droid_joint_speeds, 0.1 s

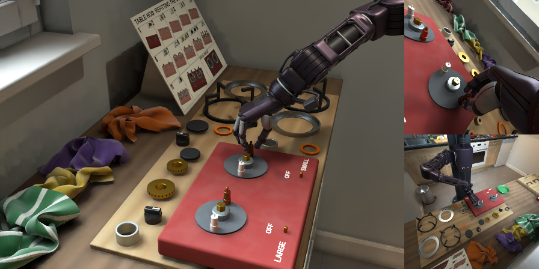R joints 97 36 -110 108 54 -44 57, 531 -26 91, 7 4 -100, 83 55 8, 12, tips 12 26 104, 22 51 106, 5 50 105, -8 36 47, -18 35 43. Torso joints 587. Base. Camera 201 756 586, 44 -76 -49, -87 -50 0

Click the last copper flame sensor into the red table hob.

[0.27, 0.02, -0.06, 0.05, 0.28, 0.00, -0.08, 0.66, 0.000, 0.026, 0.000, -0.009, -0.010, 0.000, 0.001, -0.011, 0.003, 0.000, 0.000, 0.000, 0.000, 0.010, -0.009, -0.002, 0.000, 0.000, 0.00]
